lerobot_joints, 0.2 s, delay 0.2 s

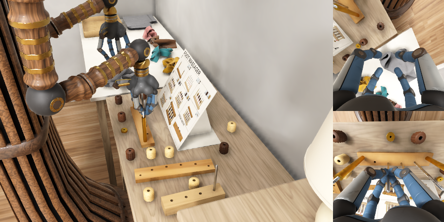R joints 5 -10 -43 104 -7 -96 -8, 372 44 103, 2 0 -100, 71 70 2, 2, tips 0 -11 178, 10 -1 178, 0 10 178, -11 -1 179. L joints -10 -27 32 131 15 -108 -3, 306 406 214, 0 0 -100, -98 -21 0, 59, tips 0 39 179, 39 0 179, 0 -39 179, -39 0 179. Torso joints 627. Base. Camera 176 -1028 836, 22 80 -56, 96 -27 -2
{"right_j1.pos": 5.4, "right_j2.pos": -10.0, "right_j3.pos": -43.0, "right_j4.pos": 104.0, "right_j5.pos": -7.3, "right_j6.pos": -95.6, "right_j7.pos": -8.3, "right_grip.pos": 1, "right_thumb_x.pos": 0.0, "right_thumb_y.pos": -11.1, "right_thumb_z.pos": 178.0, "right_index_x.pos": 10.0, "right_index_y.pos": -1.0, "right_index_z.pos": 178.5, "right_middle_x.pos": -0.2, "right_middle_y.pos": 10.5, "right_middle_z.pos": 178.3, "right_ring_x.pos": -11.5, "right_ring_y.pos": -0.6, "right_ring_z.pos": 178.5, "left_j1.pos": -9.8, "left_j2.pos": -26.6, "left_j3.pos": 32.1, "left_j4.pos": 131.4, "left_j5.pos": 14.5, "left_j6.pos": -108.0, "left_j7.pos": -2.7, "left_grip.pos": 30, "left_thumb_x.pos": 0.0, "left_thumb_y.pos": 39.1, "left_thumb_z.pos": 178.8, "left_index_x.pos": 38.7, "left_index_y.pos": 0.0, "left_index_z.pos": 179.0, "left_middle_x.pos": 0.0, "left_middle_y.pos": -39.3, "left_middle_z.pos": 179.0, "left_ring_x.pos": -39.0, "left_ring_y.pos": 0.0, "left_ring_z.pos": 179.0, "t1.pos": 626.7, "forward.pos": 0.0, "left.pos": 0.0, "turn_left.pos": 0.0}

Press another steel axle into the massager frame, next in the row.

{"right_j1.pos": 5.3, "right_j2.pos": -10.2, "right_j3.pos": -42.9, "right_j4.pos": 105.0, "right_j5.pos": -7.3, "right_j6.pos": -96.4, "right_j7.pos": -8.4, "right_grip.pos": 0, "right_thumb_x.pos": -1.0, "right_thumb_y.pos": 0.2, "right_thumb_z.pos": 171.3, "right_index_x.pos": -6.9, "right_index_y.pos": -0.4, "right_index_z.pos": 167.9, "right_middle_x.pos": -0.2, "right_middle_y.pos": -6.8, "right_middle_z.pos": 167.7, "right_ring_x.pos": 6.6, "right_ring_y.pos": -0.1, "right_ring_z.pos": 167.8, "left_j1.pos": -9.7, "left_j2.pos": -26.6, "left_j3.pos": 32.1, "left_j4.pos": 131.5, "left_j5.pos": 14.5, "left_j6.pos": -108.0, "left_j7.pos": -2.7, "left_grip.pos": 30, "left_thumb_x.pos": 0.0, "left_thumb_y.pos": 39.0, "left_thumb_z.pos": 179.5, "left_index_x.pos": 38.8, "left_index_y.pos": 0.0, "left_index_z.pos": 179.3, "left_middle_x.pos": 0.0, "left_middle_y.pos": -38.9, "left_middle_z.pos": 178.3, "left_ring_x.pos": -38.7, "left_ring_y.pos": 0.0, "left_ring_z.pos": 178.3, "t1.pos": 626.1, "forward.pos": -0.1, "left.pos": 0.0, "turn_left.pos": 0.0}
